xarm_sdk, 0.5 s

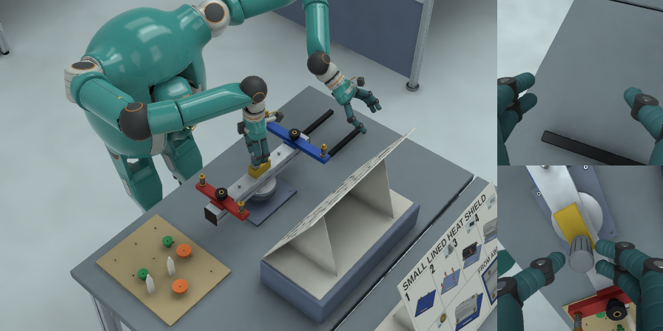R 477 8 191, 0 0 -100, 95 -31 0, 30, tips 0 -24 145, 12 23 147, -12 23 146. L 541 429 100, 70 26 -67, 35 -94 -1, 90, tips 0 54 146, 12 -53 147, -12 -53 146. Base. Camera 1474 -882 1560, -52 45 -73, 68 74 -3
right.set_servo_cartesian([477.1, 8.4, 190.6, -180.0, 0.1, 72.0])
right.set_gripper_position(200)
right.move_thumb(0.0, -23.7, 145.1)
right.move_index(11.5, 22.9, 146.6)
right.move_middle(-11.5, 23.2, 146.3)
left.set_servo_cartesian([540.9, 428.7, 99.9, -179.0, -48.1, 19.5])
left.set_gripper_position(606)
left.move_thumb(0.0, 54.2, 145.7)
left.move_index(11.5, -52.8, 146.6)
left.move_middle(-11.5, -52.7, 146.4)
base.move(0.0, 0.0, 0.0)

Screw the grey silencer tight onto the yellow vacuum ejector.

right.set_servo_cartesian([477.5, 6.9, 191.3, -179.6, -0.3, 125.7])
right.set_gripper_position(142)
right.move_thumb(0.0, -19.7, 145.1)
right.move_index(11.5, 17.9, 146.6)
right.move_middle(-11.5, 19.2, 146.3)
left.set_servo_cartesian([540.8, 428.8, 99.7, -179.0, -48.1, 19.5])
left.set_gripper_position(607)
left.move_thumb(0.0, 54.5, 145.7)
left.move_index(11.5, -53.2, 146.5)
left.move_middle(-11.5, -52.5, 147.0)
base.move(0.0, -0.1, 0.0)
